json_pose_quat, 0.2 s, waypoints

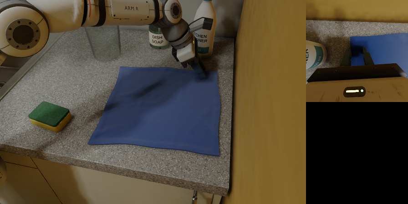R 622 600 928, 50 8 -86, 14 -99 -1, 32. Camera 648 -57 1429, -20 69 -70, 97 24 -5
{"arm": {"position": [0.622, 0.600, 0.928], "rotation": [0.021, -0.963, -0.066, -0.260], "gripper": 0.032}}

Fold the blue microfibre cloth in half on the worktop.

{"arm": {"position": [0.622, 0.600, 0.922], "rotation": [0.021, -0.964, -0.066, -0.257], "gripper": 0.031}}
